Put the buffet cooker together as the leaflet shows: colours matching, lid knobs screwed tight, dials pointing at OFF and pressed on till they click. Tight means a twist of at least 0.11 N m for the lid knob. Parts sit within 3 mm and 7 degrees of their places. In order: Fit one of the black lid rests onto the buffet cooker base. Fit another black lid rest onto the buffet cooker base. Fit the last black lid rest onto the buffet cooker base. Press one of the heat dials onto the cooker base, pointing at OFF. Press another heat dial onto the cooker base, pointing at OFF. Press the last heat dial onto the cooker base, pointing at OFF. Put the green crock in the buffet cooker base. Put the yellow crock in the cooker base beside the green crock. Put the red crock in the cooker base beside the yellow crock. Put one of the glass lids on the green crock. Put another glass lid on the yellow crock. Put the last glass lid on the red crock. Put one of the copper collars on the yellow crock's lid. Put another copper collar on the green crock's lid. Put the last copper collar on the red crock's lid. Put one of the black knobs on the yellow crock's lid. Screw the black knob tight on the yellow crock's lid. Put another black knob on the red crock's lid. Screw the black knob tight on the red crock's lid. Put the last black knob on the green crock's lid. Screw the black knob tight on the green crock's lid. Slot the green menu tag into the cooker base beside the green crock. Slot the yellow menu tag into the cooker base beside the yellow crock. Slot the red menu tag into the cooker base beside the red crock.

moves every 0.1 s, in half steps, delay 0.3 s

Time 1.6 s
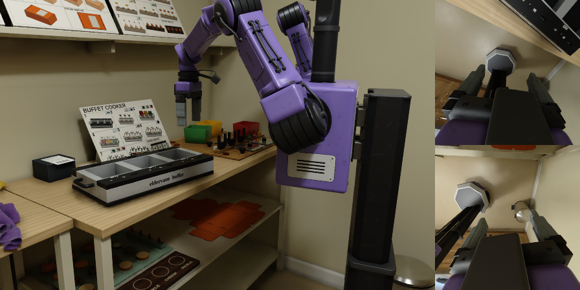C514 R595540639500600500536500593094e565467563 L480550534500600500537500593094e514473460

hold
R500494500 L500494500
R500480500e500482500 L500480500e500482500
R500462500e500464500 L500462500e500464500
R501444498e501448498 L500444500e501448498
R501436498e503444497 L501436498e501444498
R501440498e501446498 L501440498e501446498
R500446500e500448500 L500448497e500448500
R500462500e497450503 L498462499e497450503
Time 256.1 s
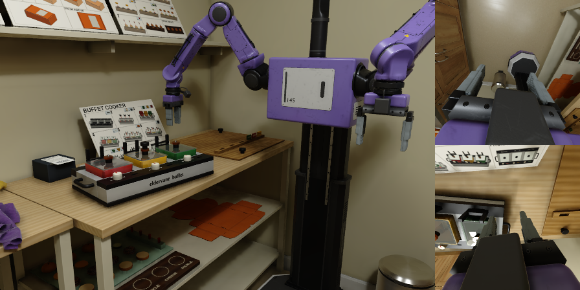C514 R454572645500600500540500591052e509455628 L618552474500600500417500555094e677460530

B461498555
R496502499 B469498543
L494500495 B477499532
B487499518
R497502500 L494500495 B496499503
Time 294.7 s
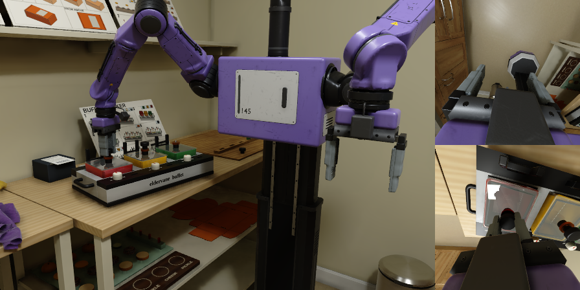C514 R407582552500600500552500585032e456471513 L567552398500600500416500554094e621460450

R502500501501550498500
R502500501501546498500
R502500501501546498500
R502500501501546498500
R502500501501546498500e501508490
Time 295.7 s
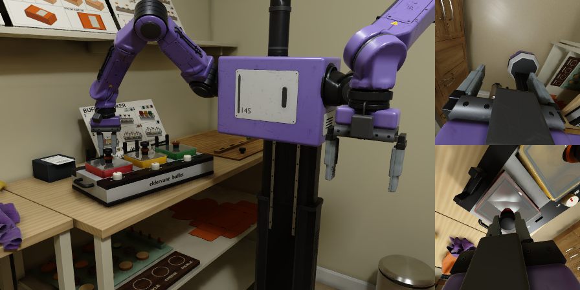C514 R407582552500600500599500512032e456474510 L567552398500600500416500554094e621460450

R502500501501546498500
R502500501500546500500
R502500501500548500500
R502500501500548500500
R502500501498546499500e500508494
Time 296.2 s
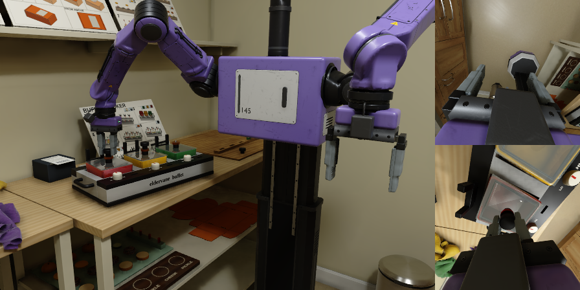C514 R407582552500600500598500479032e457475509 L567552398500600500416500554094e621460450

R502500501500538497500
R502500501500490500500
hold
hold
hold
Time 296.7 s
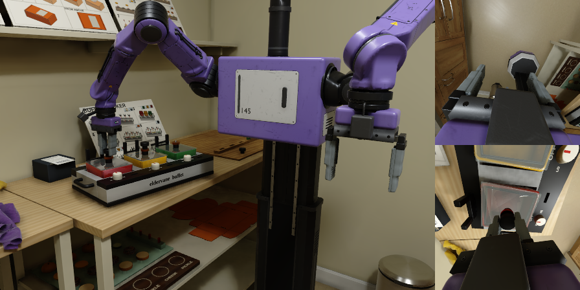C514 R407582552500600500587500451032e457476508 L567552398500600500416500554094e621460450

hold
hold
R497500500
hold
hold
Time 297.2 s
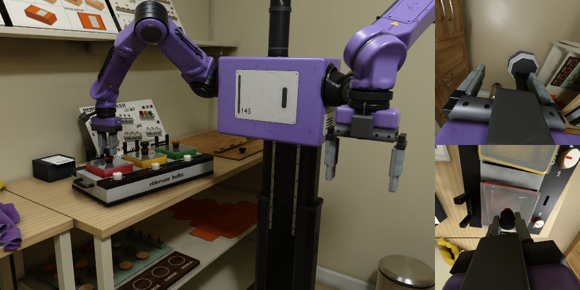C514 R407582552500600500592500461032e457475509 L567552398500600500416500554094e621460450

R497500500500500500514
hold
hold
hold
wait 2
R500482500500500500503
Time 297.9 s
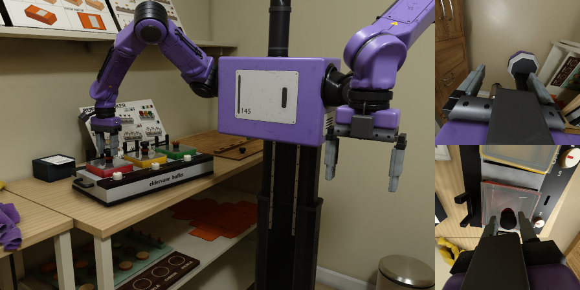C514 R407582552500600500592500461046e457475509 L567552398500600500416500554094e621460450

R500464497500496500506
R498446490500482500500
R498444477500460500500
R502456464500432500500
R505472454500410500500e536482492
R511488454501408498500
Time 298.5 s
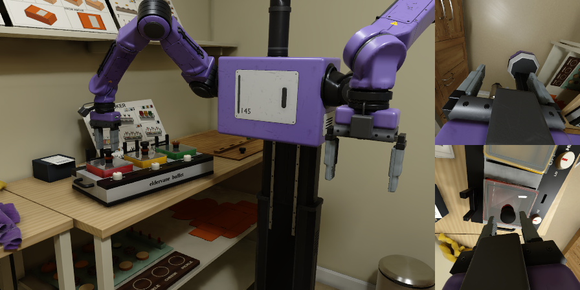C514 R406575551499600500595500469052e461472509 L567552398500600500416500554094e621460450

R514496459501418498500
R512500474500446500500
R508500488498472499500
hold
hold
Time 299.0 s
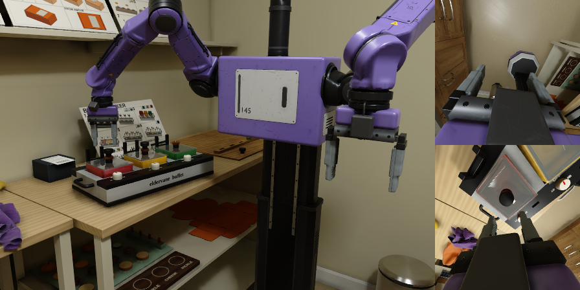C514 R408572542500600500596500527052e468469507 L567552398500600500416500554094e621460450

R500500500
hold
B499500498
B495500491
B490500481
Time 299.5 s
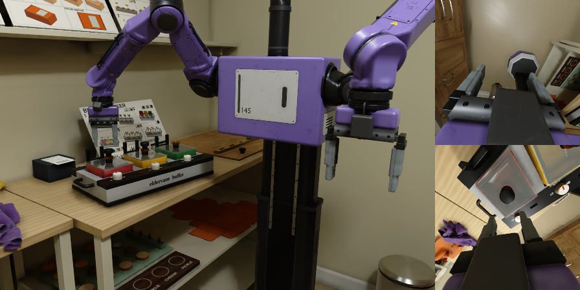C514 R409572542500600500595500531052e468468508 L567552398500600500416500554094e621460450

B485500470
R499500507 L498496506 B480501460
B474501451
R500500506 B470502443
B466502436
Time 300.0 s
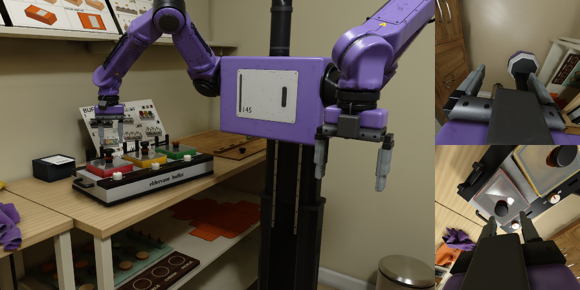C514 R413571557500600500597500523052e469468519 L559552402500600500420500560094e617460450

B463502429
L502500501 B460503425
R503498503 B458503418
B456504416
B455504415
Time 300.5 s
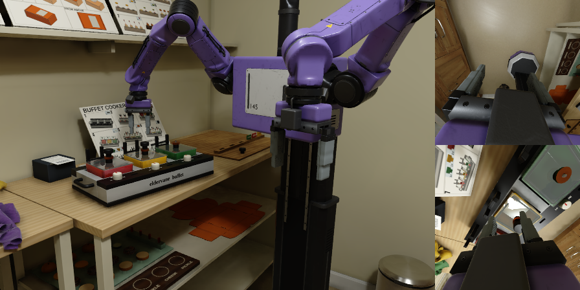C514 R432572604500600500600500500052e478468553 L539552418500600500436500577094e606460451

L502498501 B455504415
B455504416
L501500498 B456503418
B458503421
B461503426
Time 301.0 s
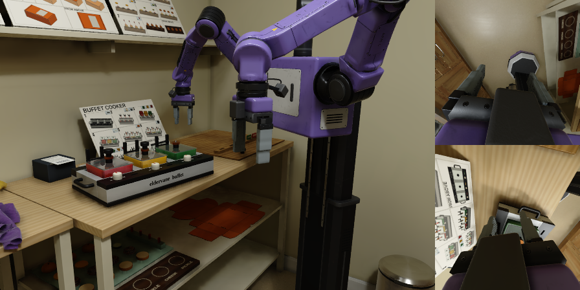C514 R474572655500600499595500470052e502468593 L519552446500600500463500593094e593460457

B464503430
B467502438
B471502446
R498500496 B476502455
B481501464
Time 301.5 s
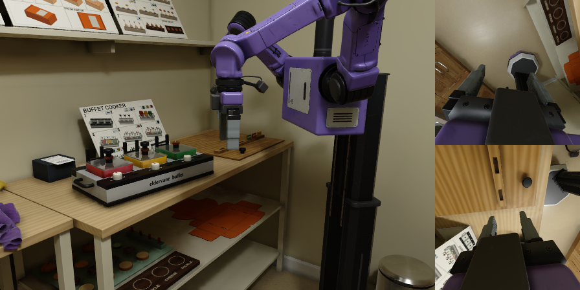C514 R520572687500600499584500446052e531468620 L509552474500600500488500599094e584460465

R494500498 L498502496 B486501474
R494500498 L498502496 B491501483
R494500498 L500502494
hold
hold
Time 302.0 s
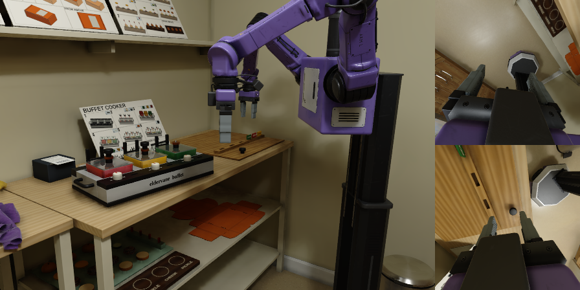C514 R543571697500600500577500437052e546468629 L508552486500600500500500600094e581460469

hold
hold
hold
hold
hold
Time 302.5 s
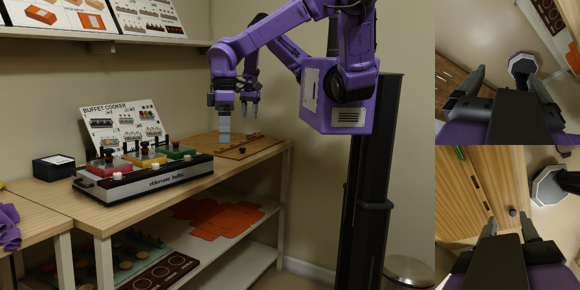C514 R543572697500600500577500437052e547468629 L508552486500600500500500600094e581460469

hold
R487514494500474500500 B500500500
R474530488500446500500
R461550477500412500500e489512506
R457562468500390500500e486516504
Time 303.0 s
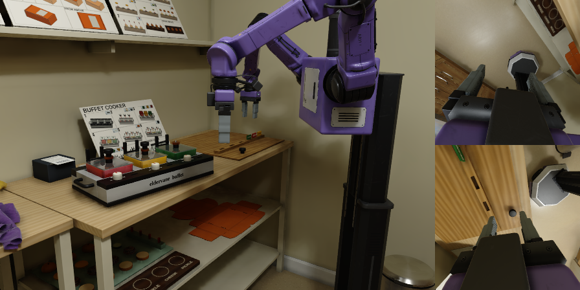C514 R543572697500600500579500438052e547468629 L508552486500600500500500600094e581460469

R460570455500376500500e487516502
R470576445500372500500e488514505
R484586439502374501500e488514514
R494596439500384503500e483520525
R500596455499418502500
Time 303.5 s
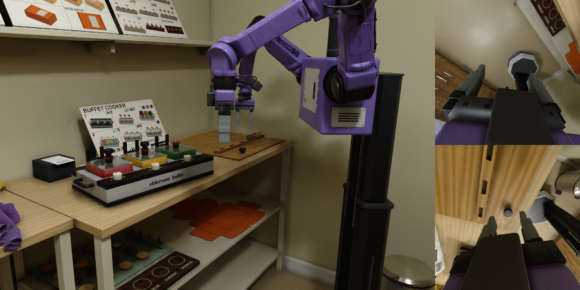C514 R535585690501600500600499509052e544471630 L508552486500600500500500600094e581460469

R501586474500454500500
R501556490
R500528497
hold
hold
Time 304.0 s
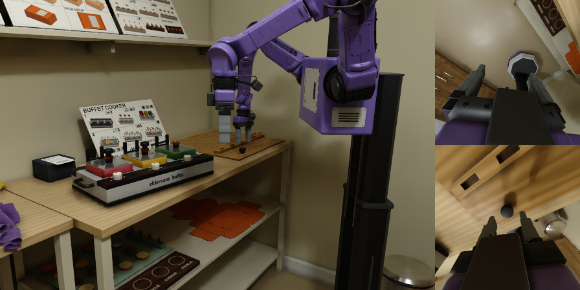C514 R534603682500600500580500560052e540477637 L508552486500600500500500600094e581460469

hold
hold
hold
hold
R499502502
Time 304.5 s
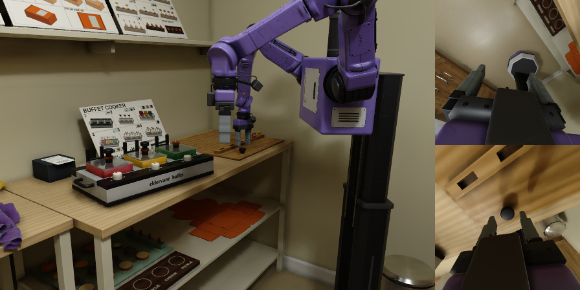C514 R534604681500600500580500560052e540478637 L508552486500600500500500600094e581460469

hold
hold
hold
R502518501499502502500
R502536501499504502500
R502546501
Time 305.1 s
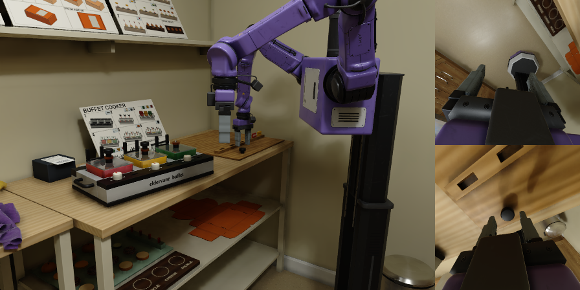C514 R534604682500600500580500560052e539478637 L508552486500600500500500600094e581460469

R500542500500504500500
R500528500500502500500
hold
hold
hold
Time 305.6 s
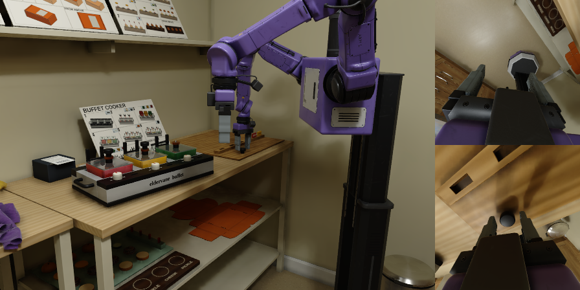C514 R534611682500600500581500558052e537482643 L508552487500600500500500600094e581460469

hold
R500500500500500500460
R500500500500500500460
R500500500500500500460
R500500500500500500490
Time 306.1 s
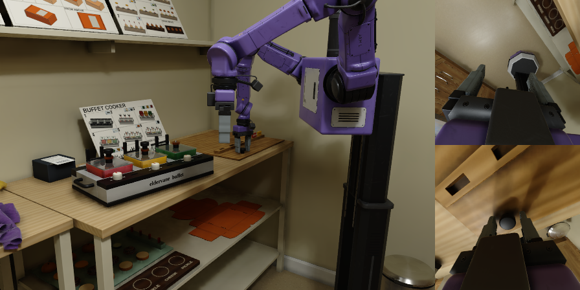C514 R534612682500600500581500558052e537483643 L508552486500600500500500600094e581460469

R500500500500500500490
R500500500500500500490
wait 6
R491480498500494500500
R478462492500482500500e504482459
R453442478500452500500
R428436464500420500500
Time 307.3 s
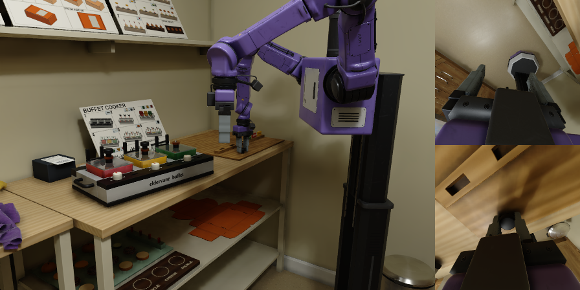C514 R534612682500600500581500559032e537482643 L508552486500600500500500600094e581460469

R411438453500396500500e515476428
R405442447500384500500e515482434
R404448443500382500500
R406450440500380500500
R409454437500382500500
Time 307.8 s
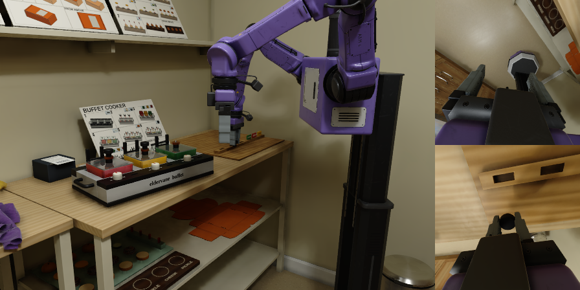C514 R520599674500600500538500592032e540477629 L508552486500600500500500600094e581460469

R412454434500380500500
R413456430500382500500
R414456428500380500500
R417458425500382500500
R419460422500382500500
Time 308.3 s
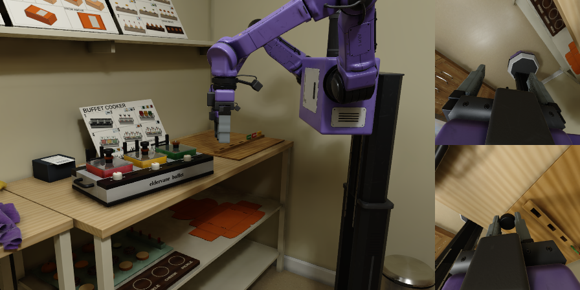C514 R501590661500600500454500589032e543474622 L508552486500600500500500600094e581460469

R422460419499382502500
R425460419499382502500
R427460416499380502500e496504502
R431462414500380500500e493510499
R432464410500380500500e489514498
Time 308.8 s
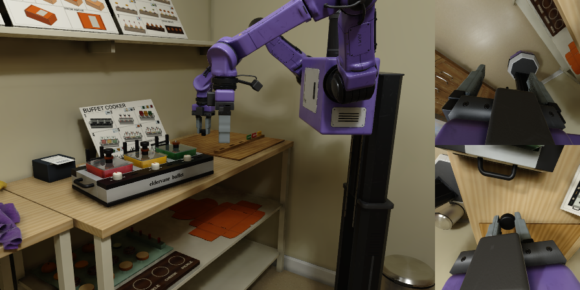C514 R484581645500600500402500522032e544473621 L508552486500600500500500600094e581460469

R437464408500382500500e486518501
R438466407497382500500e485522503
R442470405497384500500e480530499
R445474408499394502500
R453484414499410502500
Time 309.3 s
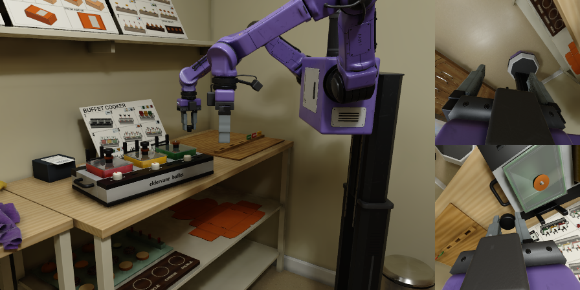C514 R470573626501600501420501439032e542476621 L508552486500600500500500600094e581460469

R466504436499440502500
R481520460
R492522482
hold
hold
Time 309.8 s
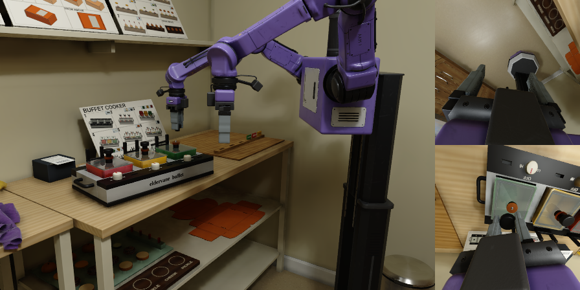C514 R461571610500600500468500405032e537484620 L508552486500600500500500600094e581459469

hold
hold
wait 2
R498504499
R497508497
R498520496
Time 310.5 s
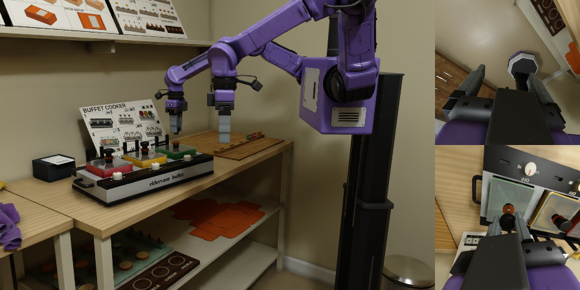C514 R460573610500600500468500405032e537485620 L508552486500600500500500600094e581460469

R497530497
R498538499
R500540500
R500528500
hold
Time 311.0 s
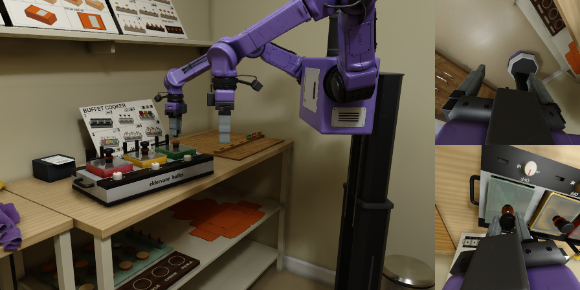C514 R460577609500600500468500405032e535488619 L508552486500600500500500600094e581460469

hold
hold
R500500500500546500500
R500500500500594500500
R500500500500634500500
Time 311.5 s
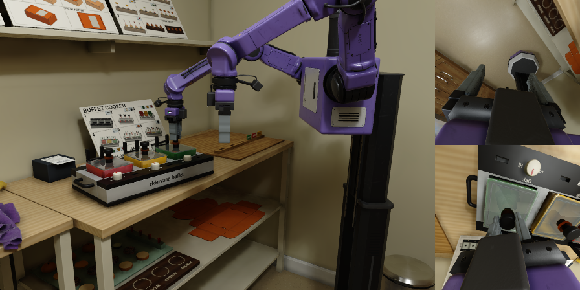C514 R460581609500600500468500405032e535490619 L508552486500600500500500600094e581460469

R500500500500646500500e504502490
R501500498502648501500
R500500500502648501500e502498501
R502500501502648501500e499498504
R500502500500648503500
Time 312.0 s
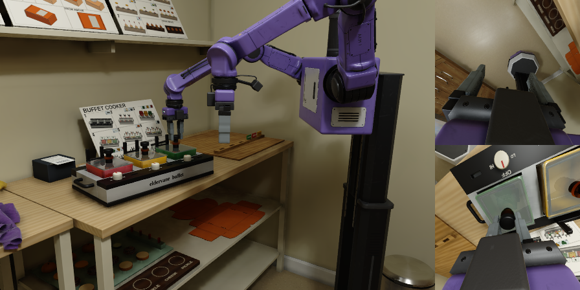C514 R460581609501600500408501461032e535490617 L508552486500600500500500600094e581460469

R500502500500648503500e500498500
R500502500502648501500e500500500
R500502500500648500500
R500502500500648500500e500502500
R498502499502648501500e498502499
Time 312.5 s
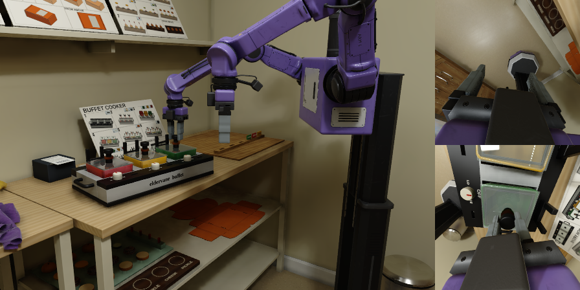C514 R460581609500600500421500562032e535490617 L508552486500600500500500600094e581460469

R498502499502648501500
R500502500502648501500e498500499
R500502500502648501500
R500502500501648498500e499502502
R500502500501648498500e497504500
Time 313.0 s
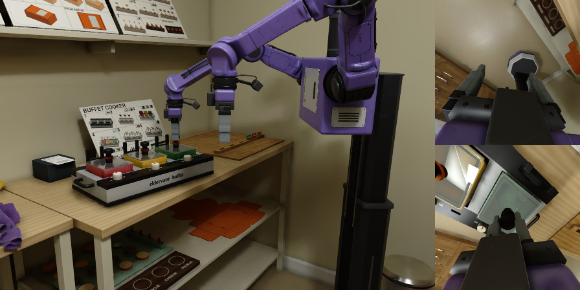C514 R460581609500600500516500599032e535490617 L508552486500600500500500600094e581460469

R499502502501648498500
R499502502500648500500e499502502
R499502502500648500500e499502502
R500502500500648500500e498500506
R499502502500648500500
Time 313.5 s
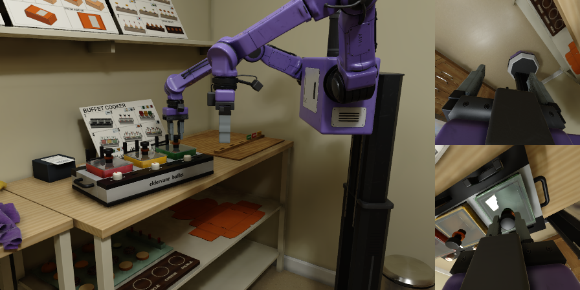C514 R460581609500600500594500533032e535490616 L508552486500600500500500600094e581460469

R499502502500640500500
R500502500500600500500
R500502500500554500500
hold
hold
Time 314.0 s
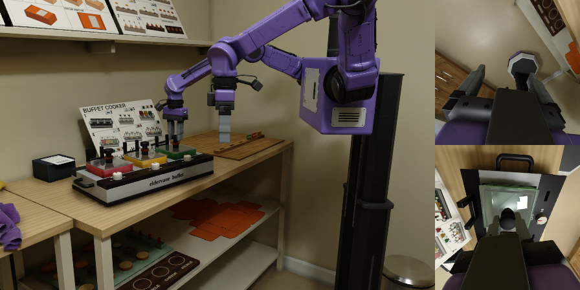C514 R460581609499600500578501438032e535490615 L508552486500600500500500600094e581460469

hold
R500502500498500499514
R500502500498500499509
hold
hold
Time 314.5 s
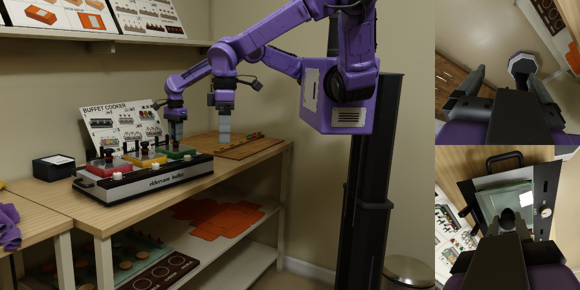C514 R460581609499600500573501432032e536490614 L508552486500600500500500600094e581460469

R500498500500492500500
R500498500500452500500
R500500500500404500500
R500500500500366500500
R502500501500350500500
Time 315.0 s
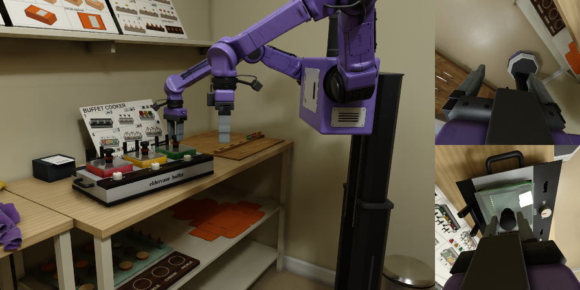C514 R460581609500600500577500437041e535491615 L508552486500600500500500600094e581460469

R502500501500348500500
R503500500500346500500
R500498500500348500500
R500498500500346500500
R500500500500348500500
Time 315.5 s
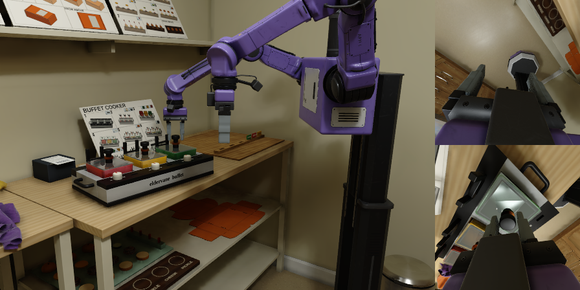C514 R460582609500600500594500533041e534490621 L508552486500600500500500600094e581460469

R500500500500346500500
R500500500501348498500
R500500500501346498500
R500500500501348498500
R500500500498348499500
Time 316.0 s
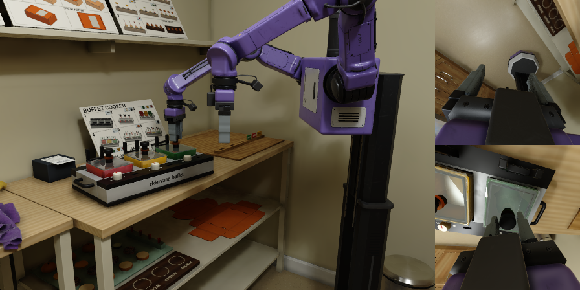C514 R460581609500600500512500599041e533490627 L508552486500600500500500600094e581460469

R500500500498348499500
R502500501498346499500
R500500500500346500500
R500500500500346500500
R500500500500348500500e496522536
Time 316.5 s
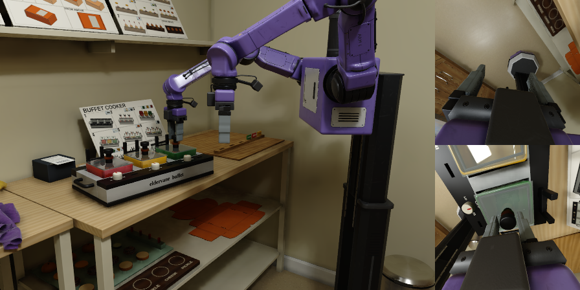C514 R460581609501600500417500555041e532493634 L508552486500600500500500600094e581460469

R500500500500348500500
R500500500500348500500
R502500501500354500500
R500500500500386500500
R500500500500426500460
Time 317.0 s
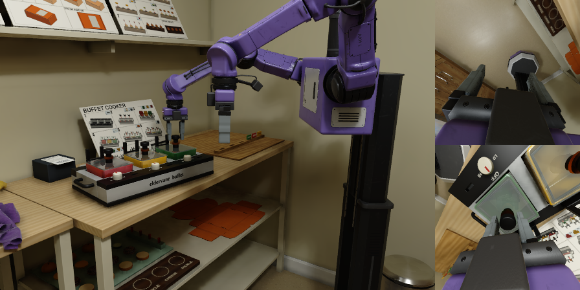C514 R460581609500600501413501450041e531497641 L508552486500600500500500600094e581460469

R500500500500464500500
hold
hold
hold
hold
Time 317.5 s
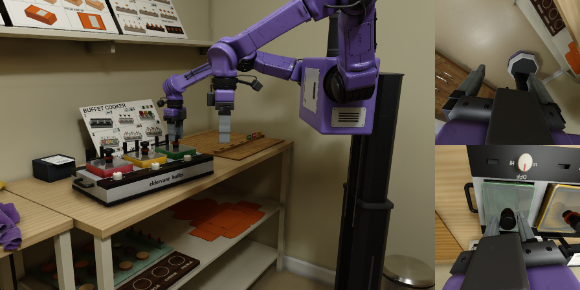C514 R460581609500600501452501412041e531499643 L508552486500600500500500600094e581460469

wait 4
R501498498
hold
hold
hold
R500500497499546502500
R501500496499592502500
R501500496499630502500
R500500497500640500500e506482478
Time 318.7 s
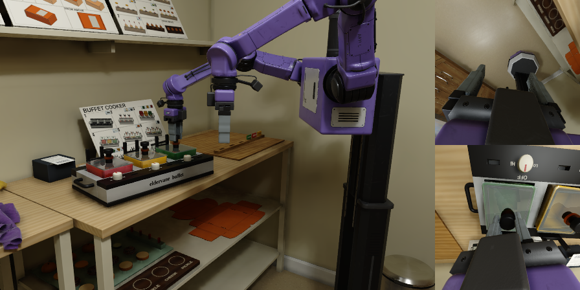C514 R460581609500600501448501414032e531499643 L508552486500600500500500600094e581460469

R501500498500642500500
R500500500500642500500
R502500501502642501500
R502500501502642501500
R502500501502642501500
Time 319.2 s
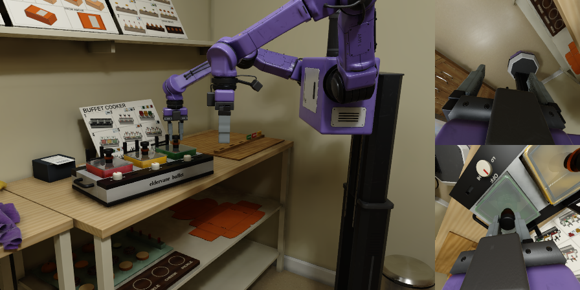C514 R460581608501600500400501495032e532495638 L508552486500600500500500600094e581460469

R500500500502644501500
R500500500502644501500
R500500500502644501500
R500500500502642501500e505492473
R500500500502642501500
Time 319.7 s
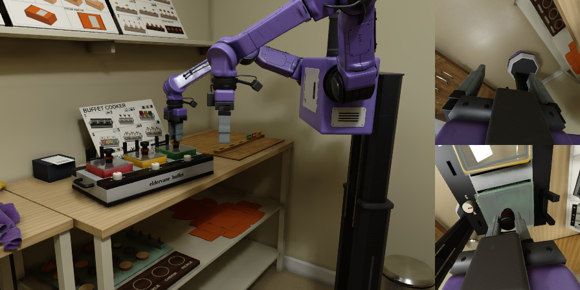C514 R460581608500600500445500583032e533491631 L508552486500600500500500600094e581460469

R500500500502642501500
R502500501500642500500
R502500501501642498500
R502500501501642498500
R501500498503642500500
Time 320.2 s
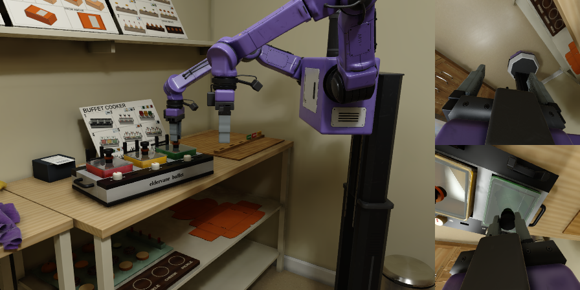C514 R460581608500600500543501590032e534490625 L508552486500600500500500600094e581460469

R501500498503642500500
R501500498501644498500
R501500498500644500500
R500500500500644500500
R500500500500634500500
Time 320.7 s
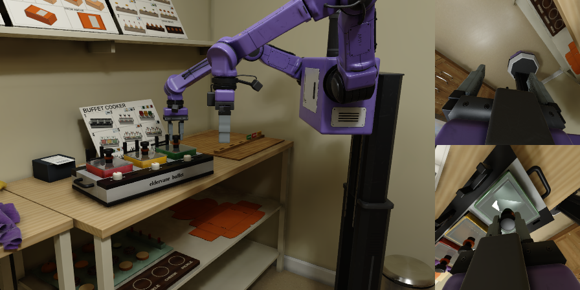C514 R460582608500600500600500509032e535490618 L508552486500600500500500600094e581460469

R500500500500596500500
R502500501501552498500
hold
hold
hold
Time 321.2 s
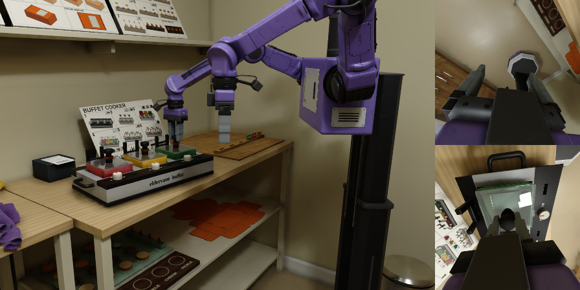C514 R460582608500600500574500433032e536490614 L508552486500600500500500600094e581460469

hold
R500500500500500500514
R500500500498500499509
hold
hold
R500500500500474500500
